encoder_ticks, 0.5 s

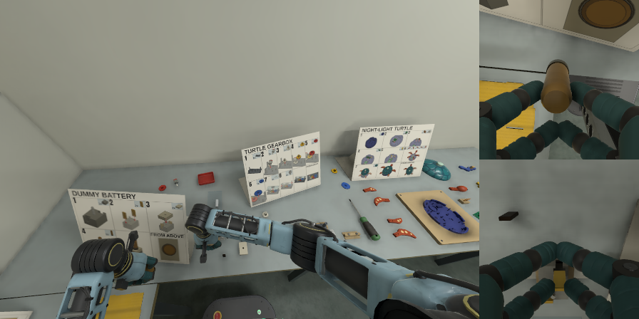R joints 37 -4 -77 74 35 -88 -17, 345 95 63, 0 -1 -100, 0 100 -1, 0, tips 19 -7 128, 19 5 128, -19 12 130, -19 -11 130. L joints -33 10 10 139 14 -106 97, 250 290 126, 0 0 -100, 10 -99 0, 16, tips 18 14 131, 19 -18 131, -19 -6 127, -19 5 128. Torso joints 840. Base. Camera 133 -5 742, 70 -6 -72, -8 -100 0
2473,2004,1168,2895,2450,1043,1856,0,19,-7,128,19,5,128,-19,12,130,-19,-11,130,1678,2158,2158,3624,2207,838,3149,16,18,14,131,19,-18,131,-19,-6,127,-19,5,128,840,0,0,2048

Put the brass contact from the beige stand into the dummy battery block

2471,2009,1167,2897,2450,1052,1849,0,19,-3,126,19,-3,124,-19,-3,124,-19,3,124,1678,2158,2158,3624,2207,838,3149,1,18,3,127,20,1,123,-19,3,123,-19,-3,124,840,0,0,2048
